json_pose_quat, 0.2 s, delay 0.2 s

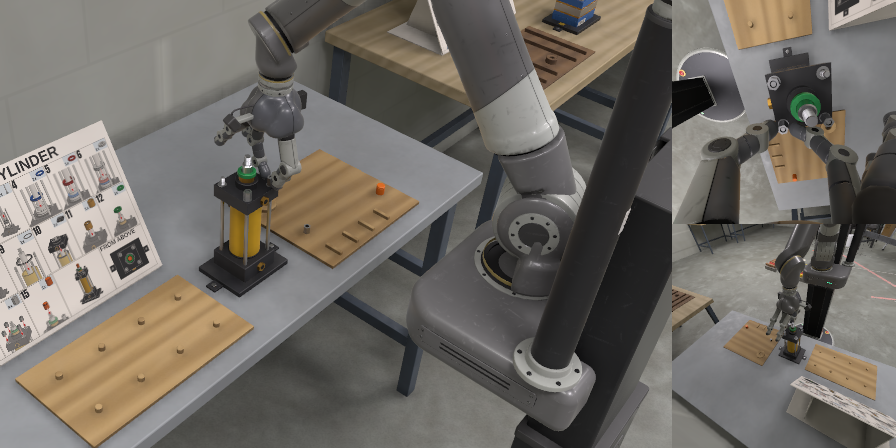R 560 1 219, 0 0 -100, 97 -23 0, 14, tips 0 -20 176, 30 124 157, 0 18 178, -30 124 157. Base. Camera -253 967 1101, 44 -65 -62, -78 -62 10
{"arm": {"position": [0.560, 0.001, 0.219], "rotation": [0.000, 0.784, 0.621, -0.001], "gripper": 0.014, "thumb": [0.000, -0.020, 0.176], "index": [0.030, 0.124, 0.157], "middle": [0.000, 0.018, 0.178], "ring": [-0.030, 0.124, 0.157]}, "base": [0.000, 0.000, 0.000]}

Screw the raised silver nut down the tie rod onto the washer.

{"arm": {"position": [0.559, 0.000, 0.219], "rotation": [0.000, 0.878, 0.479, -0.002], "gripper": 0.009, "thumb": [0.000, -0.021, 0.176], "middle": [0.000, 0.013, 0.178]}}
